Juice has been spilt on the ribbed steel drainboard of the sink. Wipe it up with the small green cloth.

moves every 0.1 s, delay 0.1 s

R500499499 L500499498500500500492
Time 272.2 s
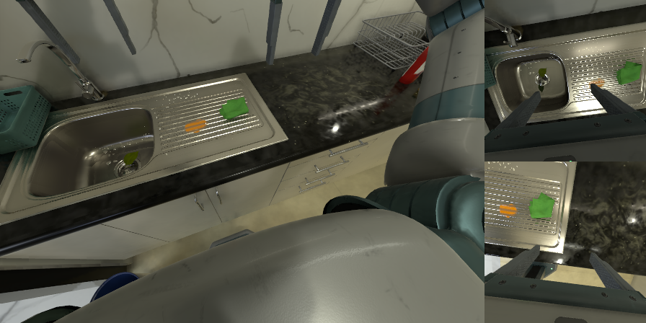C559 R534558368500600500595500532128e607529347 L409557369500600500595500532128e374521298

L504501499
L512503501500500500489e507493503
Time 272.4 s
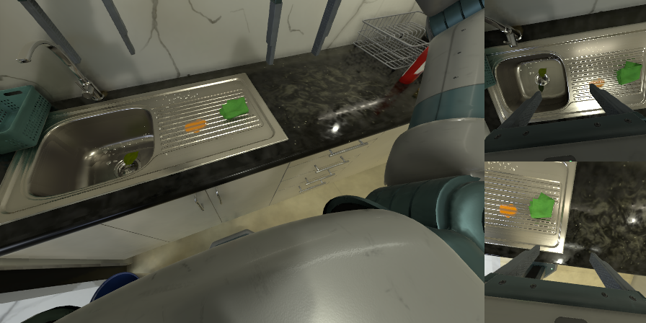C559 R534558368500600500595500532128e607529347 L409557369500600500595500532120e374521298

L525507505e514485505
L540511508500500500492e522476507
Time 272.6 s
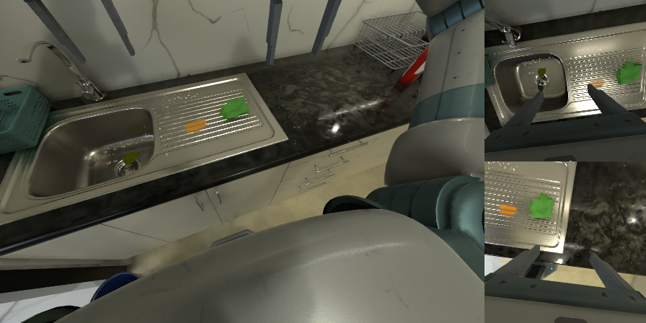C559 R534558368500600500595500532128e607529347 L410558370500600500595500532111e375521298

R500499498 L552515510e529479513
L560518512501500500492e534488520
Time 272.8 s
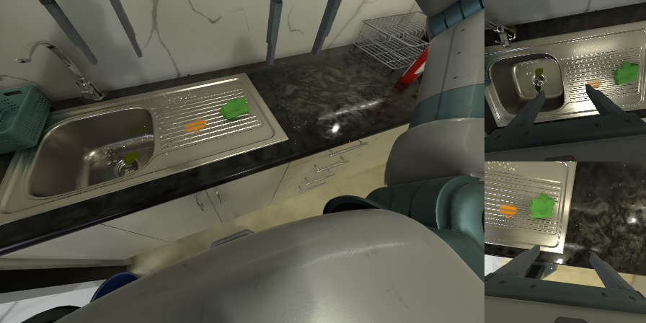C559 R534558368500600500595500532128e607529347 L415559371500600500595500532103e377517298

L564520513
L566522514501500499492
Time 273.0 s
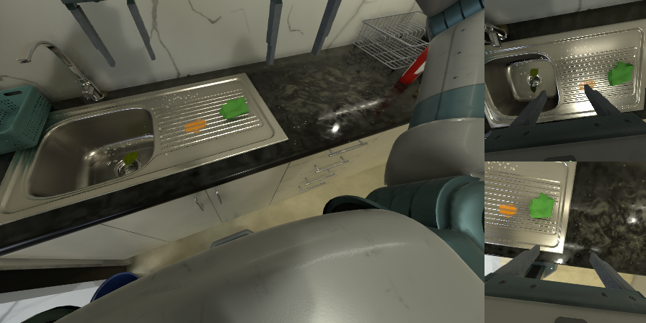C559 R534558368500600500595500532128e607529347 L426563373499600500595501532095e382514301

L567524514
L567525514500500499492
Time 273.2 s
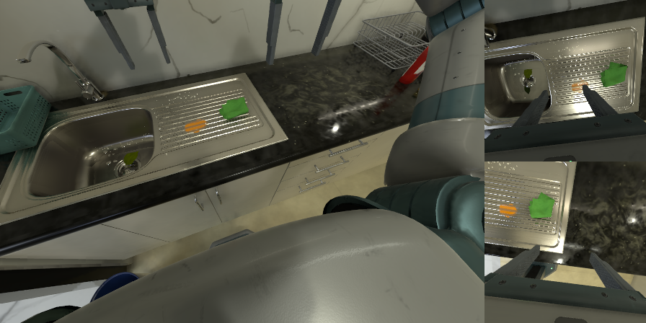C559 R534558368500600500595500532128e607529347 L436566375499600500595501532087e388514304

L567525513
L566526513500500500492
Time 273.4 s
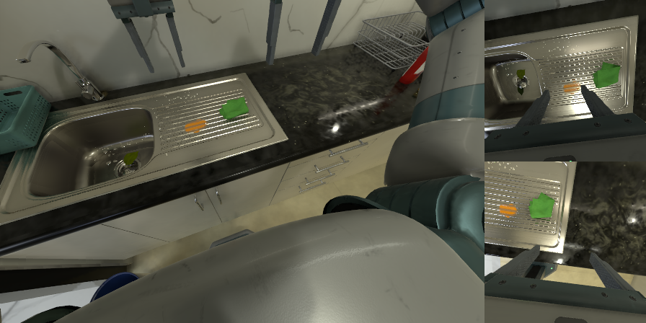C559 R534558368500600500595500532128e607529347 L443569377500600500595500532079e394516309

L565528513
L564529513501500500495
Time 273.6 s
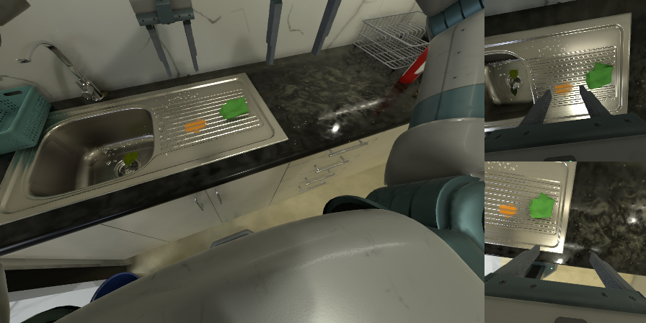C559 R535554369500600500594500534128e608524349 L457570380500600499594500534071e403514312

L563532513
L562534513
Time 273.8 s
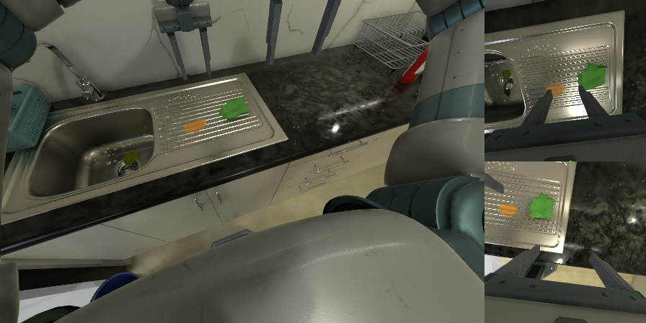C559 R535554369500600500594500534128e608524349 L467574382499600499594501534066e411516316

L559537512
L554540511
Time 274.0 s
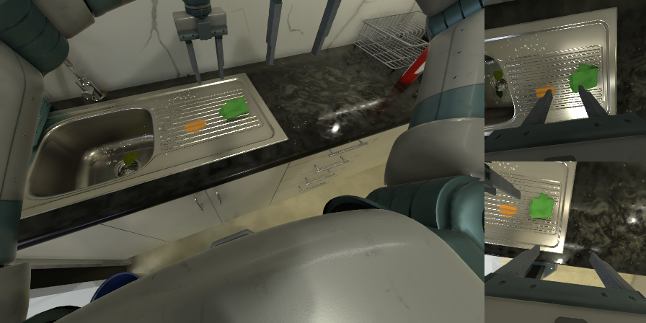C559 R535554369500600500594500534128e608524349 L476580384500600499594501534066e419519319

L545541508
L534539506
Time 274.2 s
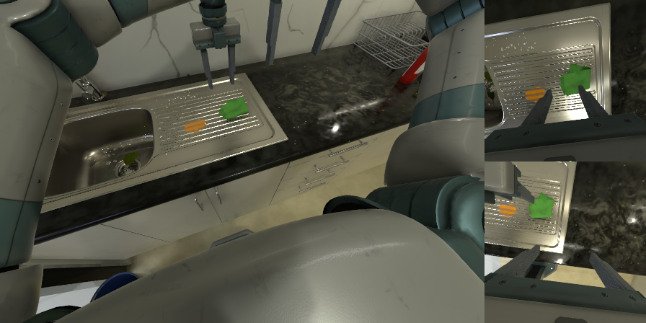C559 R535554369500600500594500534128e608524349 L484586386499600499594501534066e427523321

L522534503
L513527501
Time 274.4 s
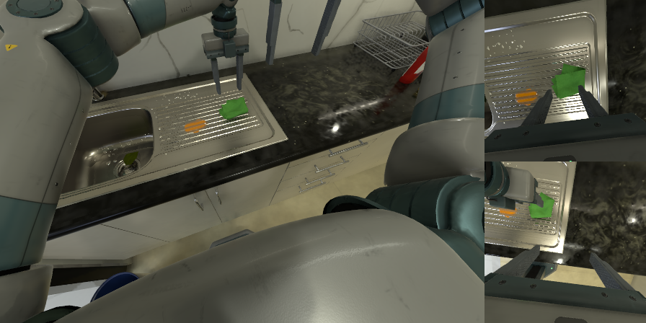C559 R535554369500600500594500534128e608524349 L490592387499600500594501534066e433526323

L506518500e508509502
hold
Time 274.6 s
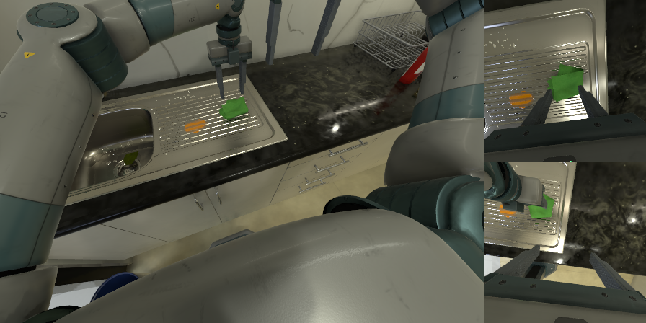C559 R535554369500600500594500534128e608524349 L492596387500600500594500534066e435529323

hold
hold
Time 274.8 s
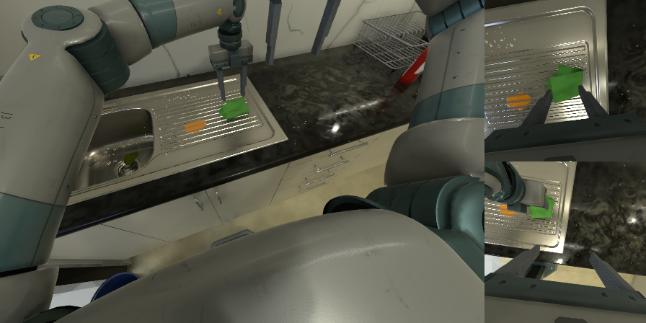C559 R535554369500600500594500534128e608524349 L492598388500600500594500534066e436530323

hold
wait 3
L498498497
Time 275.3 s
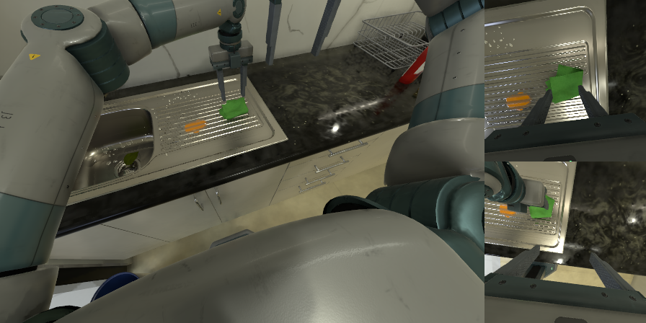C559 R535554369500600500594500534128e608524349 L492599388500600500594500534066e436530323

hold
hold
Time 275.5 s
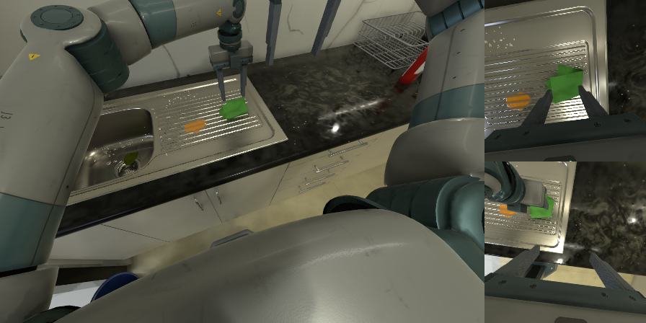C559 R535554369500600500594500534128e608524349 L492598387500600500594500534066e435530323

hold
hold
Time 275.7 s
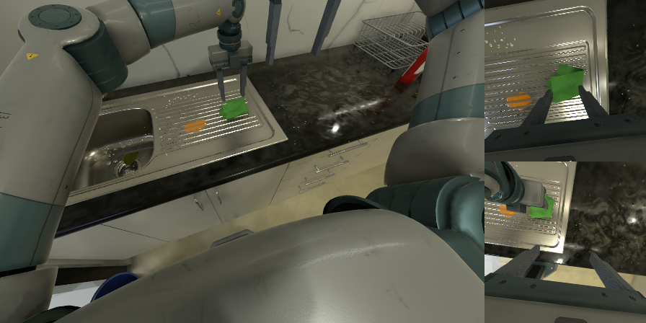C559 R535554369500600500594500534128e608524349 L492598387500600500594500534066e435530323

L501507498
L502515497
L502525497
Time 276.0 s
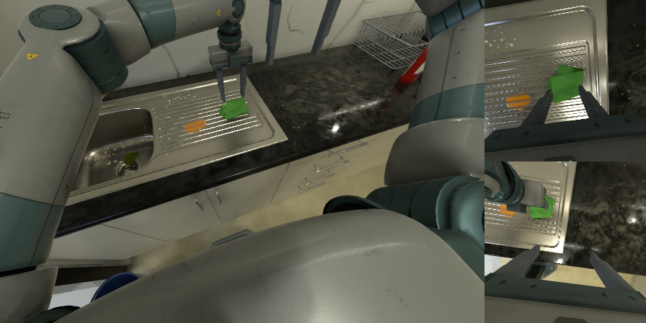C559 R535554369500600500594500534128e608524349 L492599387500600500594500534066e435530323

L501529497
L501528498
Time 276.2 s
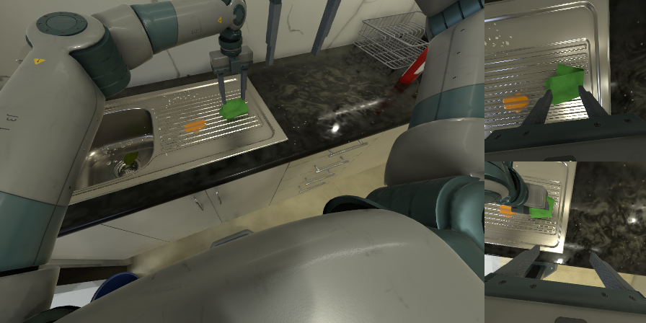C559 R535554369500600500594500534128e608524349 L492603387500600500594500534066e435532324

L500525498
L500520498
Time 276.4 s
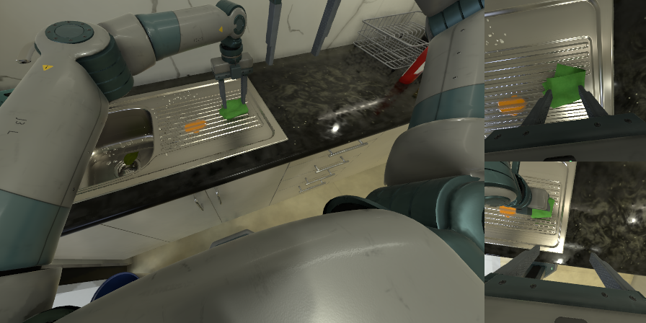C559 R535554369500600500594500534128e608524349 L493608387500600500594500534066e435535324

L499514498500500499500
L499509498
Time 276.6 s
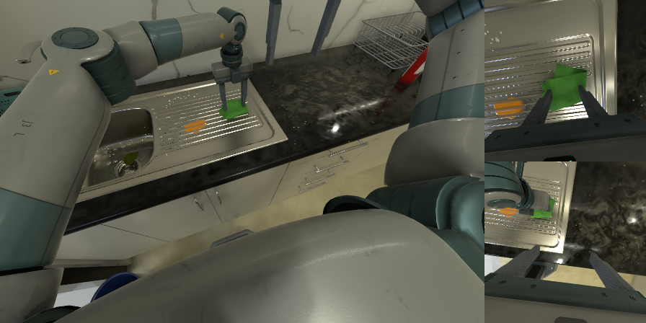C559 R535554369500600500594500534128e608524349 L493611387500600500594500534066e435537324

L499504499500500499497
L500502499500500500490
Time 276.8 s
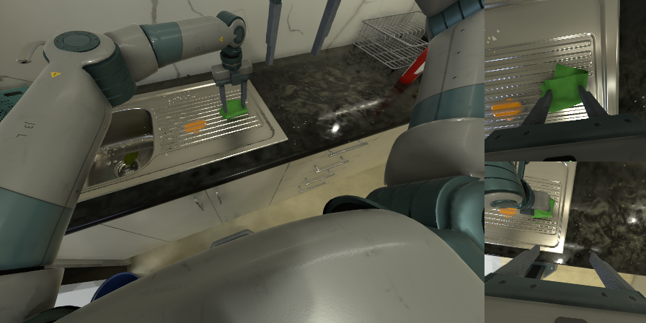C559 R535554369500600500594500534128e608524349 L493612387500600500594500534066e434538324

L500502499
L500501499500500500509
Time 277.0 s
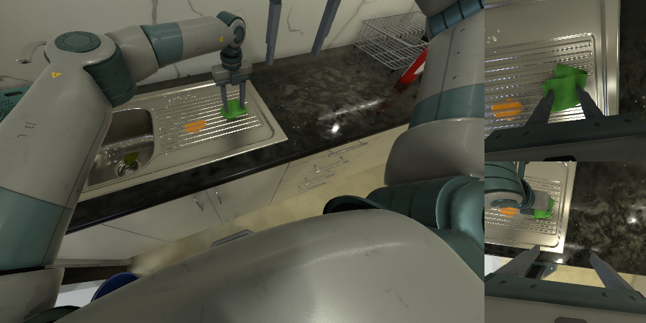C559 R535554369500600500594500534128e608524349 L493612387500600500594500534056e435538324

L500501499
hold
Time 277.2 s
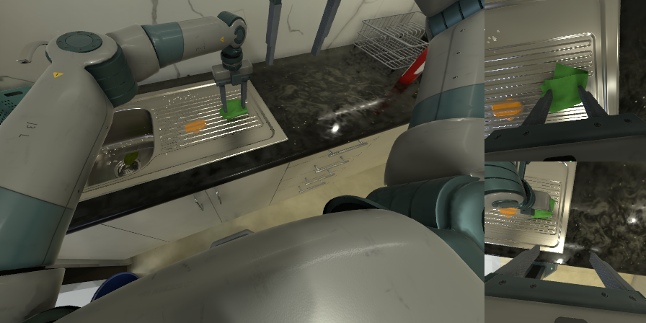C559 R535554369500600500594500534128e608524349 L493612387500600500594501534065e435538325

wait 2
L500501499501500499490
hold
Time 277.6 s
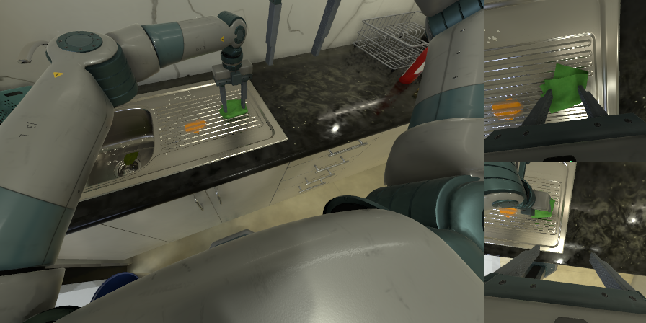C559 R535554369500600500594500534128e608524349 L493612387499600500594501534065e435538324

L500502499500500499490
L500502499500500499490
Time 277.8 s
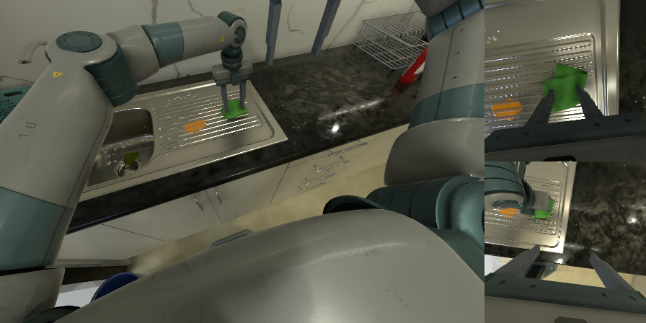C559 R535554369500600500594500534128e608524349 L493612387500600500594500534055e435538324

L500501498500499499490
L500501499500499499490
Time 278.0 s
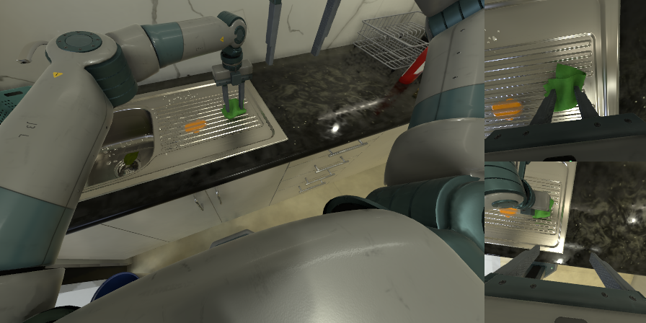C559 R535554369500600500594500534128e608524349 L493612387500600500594500534046e435538325

L500502499500499499490
L500502499500499499490
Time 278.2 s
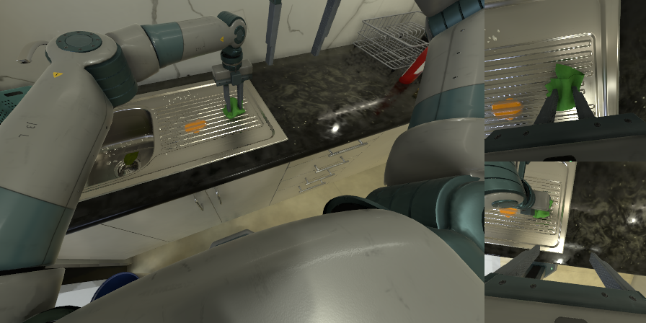C559 R535554369500600500594500534128e608524349 L493612387500600500594500534036e435538324

L500502498501499499490
L500502498501499500490
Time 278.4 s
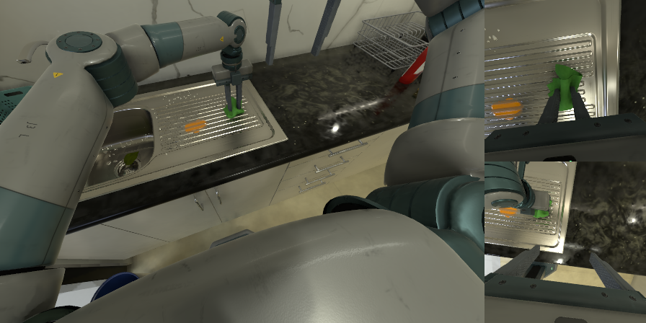C559 R535554369500600500594500534128e608524349 L493612387500600500594500535026e435538324

R499499499 L500502499500500500491
L500502499500500500491
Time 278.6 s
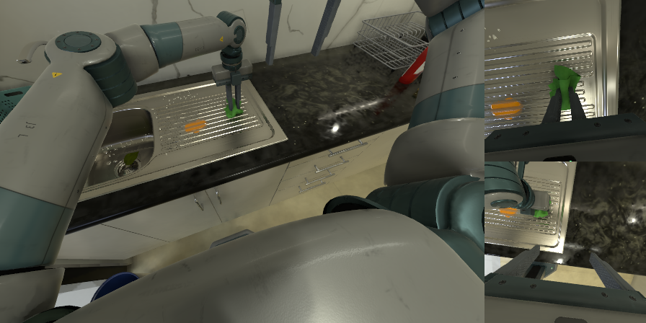C559 R535554369500600500594500534128e608524349 L493612387500600500594500535017e435538324

L500502499500500500493
L499502499500500499494
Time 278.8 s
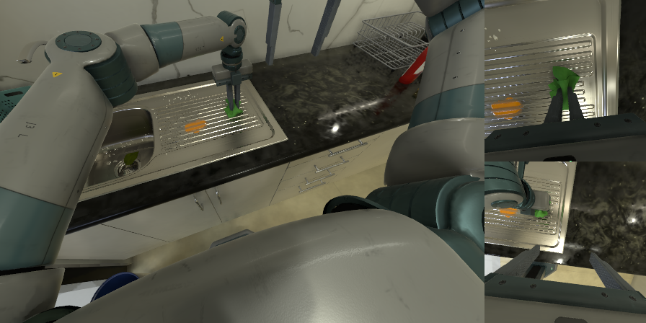C559 R535554369500600500594500534128e608524349 L493612387500600500594500535012e435538325

L499502498500500499494
hold
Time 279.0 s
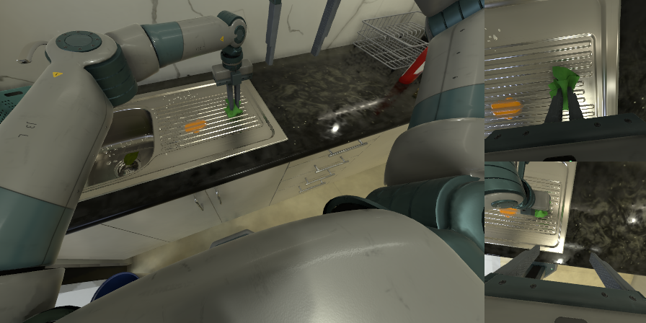C559 R535554369500600500594500534128e608524349 L493612387500600500594500535012e435538325

hold
hold
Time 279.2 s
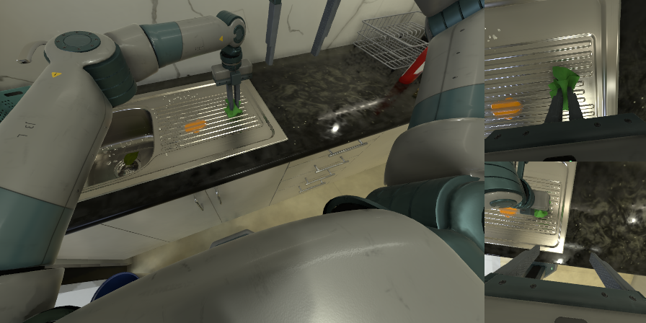C559 R535554369500600500594500534128e608524349 L493612387501600500594500535011e434538324

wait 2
L498494498
L496487496
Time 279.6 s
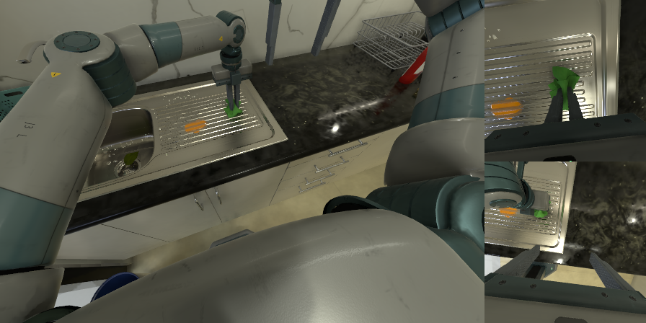C559 R535554369500600500594500534128e608524349 L493612387501600500594499535011e434538324

L489476490
L480468482
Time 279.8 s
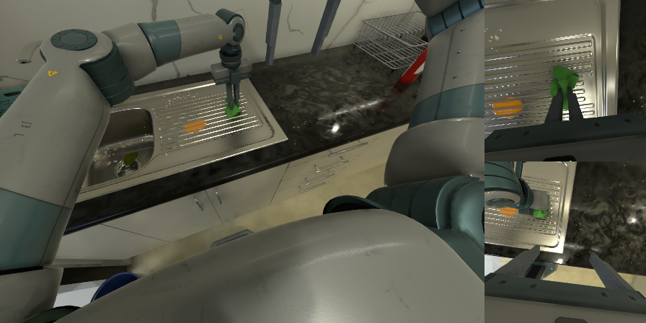C559 R535554369500600500594500534128e608524349 L492610387501600500594500535011e434537324

L468468473500500501500
L458475465
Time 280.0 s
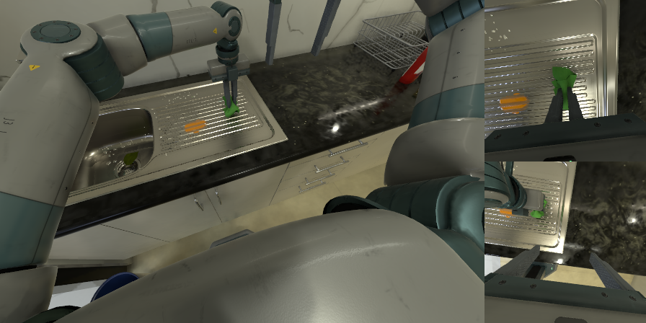C559 R535554369500600500594500534128e608524349 L489606384500600500594499535011e430534323

L453488462
L453499462499501500500
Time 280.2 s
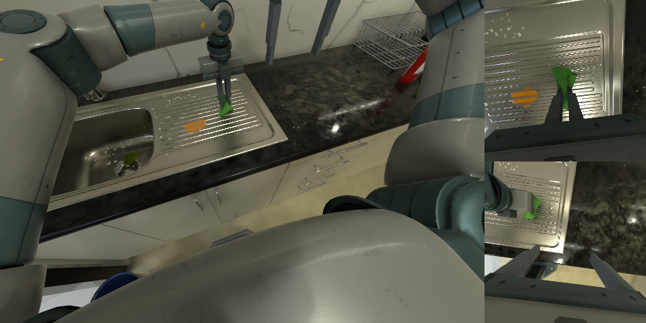C559 R535554369500600500594500534128e608524349 L483602379500600501594500535011e422531322

L459511466499501500500
L466519471
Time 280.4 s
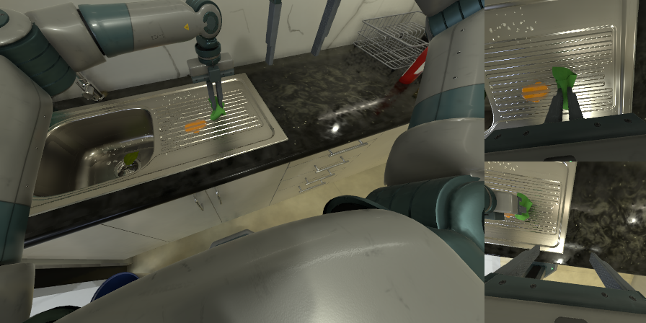C559 R535554369500600500594500534128e608524349 L476602374500600501594500535011e413529319

L476524479
L484524485
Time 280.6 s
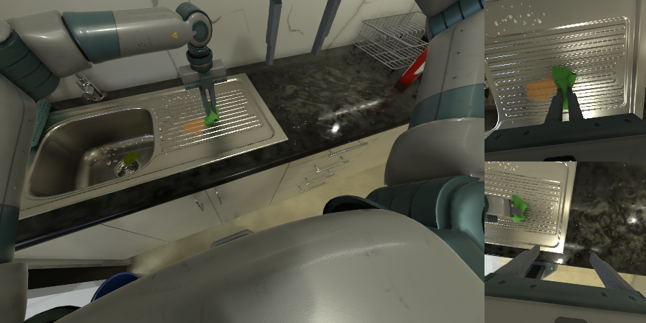C559 R534558368500600500595500532128e607529347 L470609369500600500594500533011e404535318

L490520491
L494516495
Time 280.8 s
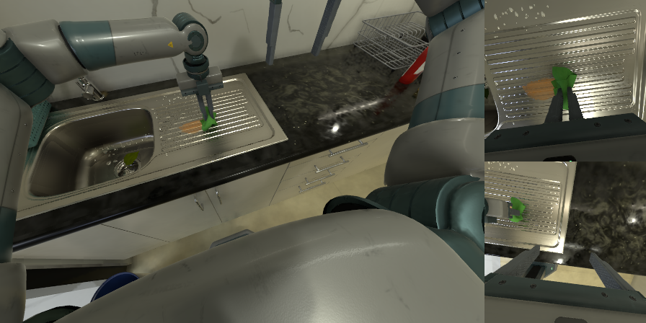C559 R534558368500600500595500532128e607529347 L468613367500600500594500533011e400537317

L497510497
L499505498
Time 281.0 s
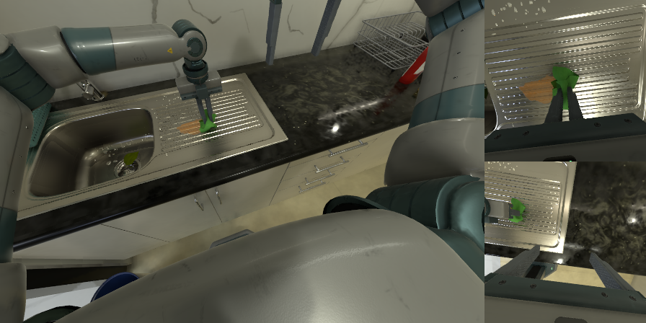C559 R535554369500600500594500534128e608524349 L468611367500600500594500535011e401534316

hold
hold
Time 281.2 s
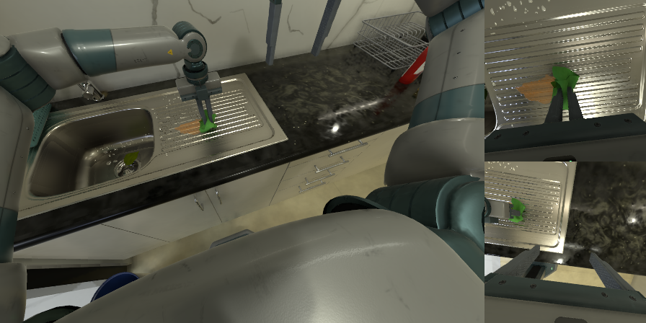C559 R535554369500600500594500534128e608524349 L468611367500600500594500534011e400535316

hold
hold
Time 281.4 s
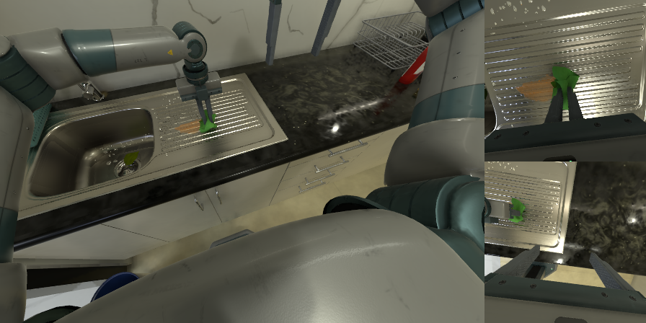C559 R535554369500600500594500534128e608524349 L468611367500600500594500534011e400535316

hold
L498502497
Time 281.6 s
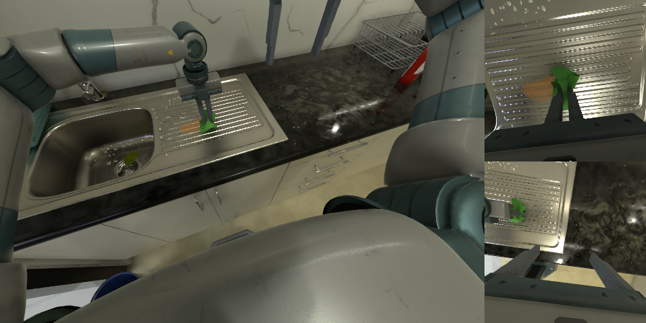C559 R535554369500600500594500534128e608524349 L468611367500600500594500534011e400535316

L495502495
L491502493
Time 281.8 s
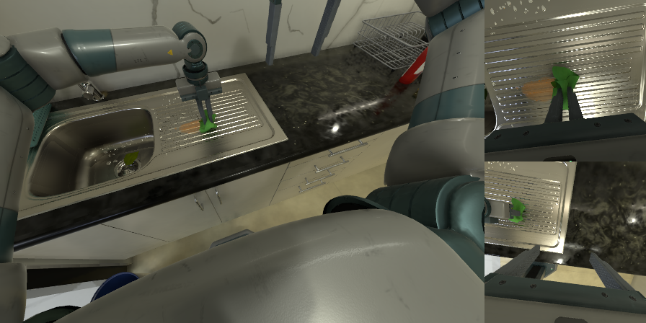C559 R535554369500600500594500534128e608524349 L468611367500600500594500534011e400535316

L485502490
L481501489
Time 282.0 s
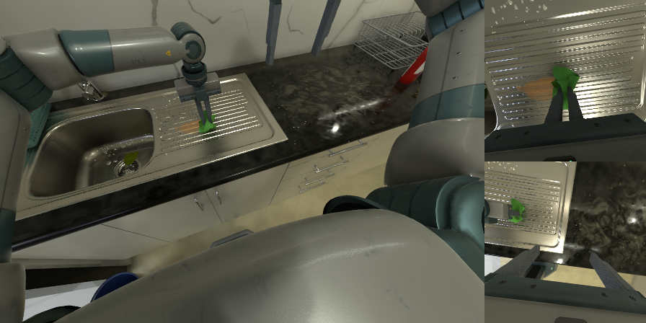C559 R535554369500600500594500534128e608524349 L467612366500600500594500534011e399535315

L478502489
L476502490
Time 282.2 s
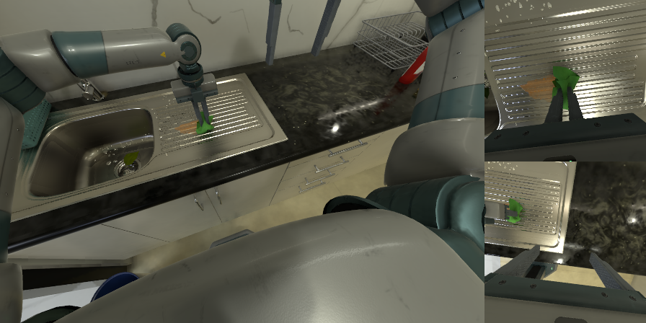C559 R535554369500600500594500534128e608524349 L464611365500600500594500534011e397534314

L476502490
L475502490
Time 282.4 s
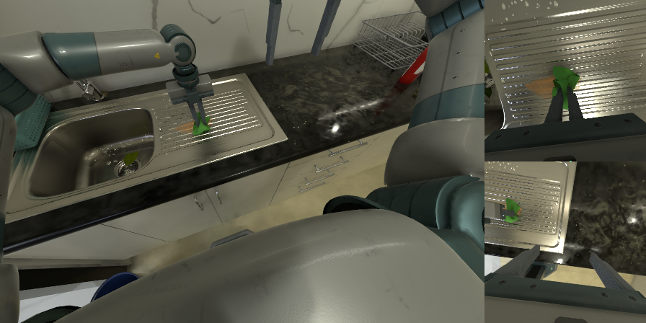C559 R535554369500600500594500534128e608524349 L462612364500600500594500534011e394534313

L476502490
L475502490
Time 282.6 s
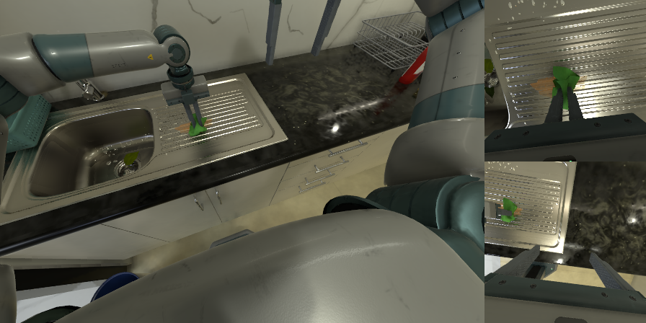C559 R535554369500600500594500534128e608524349 L458612362500600500594500534011e391535311

L476502490
L475502490
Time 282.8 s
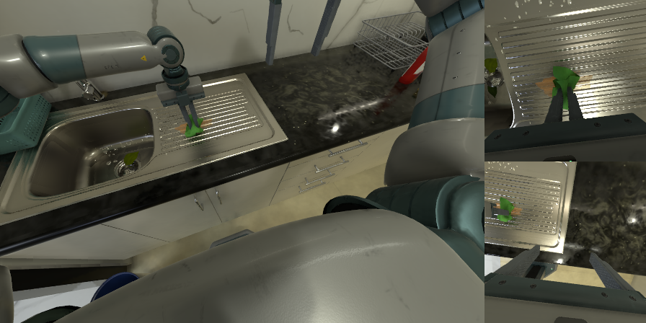C559 R535554369500600500594500534128e608524349 L454612361500600501594500534011e388535309

L475502490
L475502490
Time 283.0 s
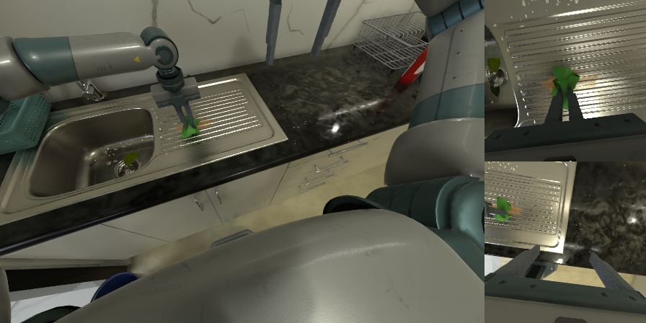C559 R535554369500600500594500534128e608524349 L451612360500600500594500534011e385535307

L475502490
L475502491
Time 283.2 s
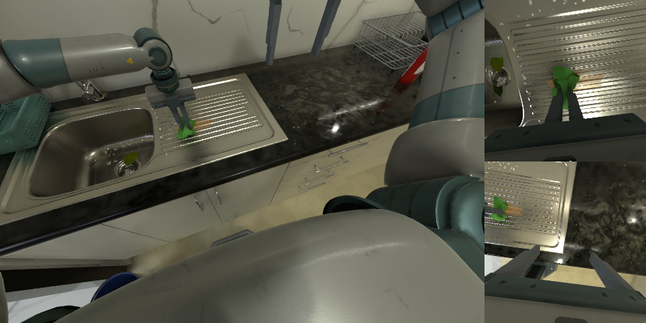C559 R535554369500600500594500534128e608524349 L447612358500600500594500534011e382535305

L476502490
L476502491
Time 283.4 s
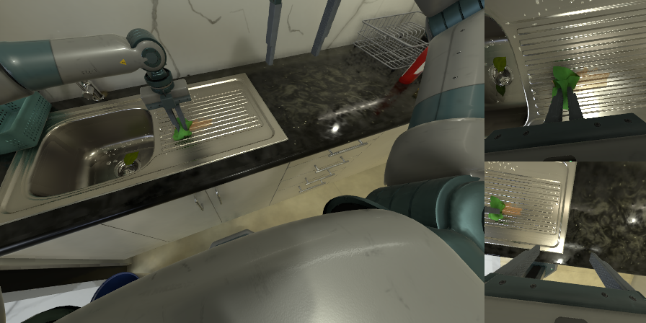C559 R535554369500600500594500534128e608524349 L444612357500600500594500534011e379535304

L476502490
L477502491
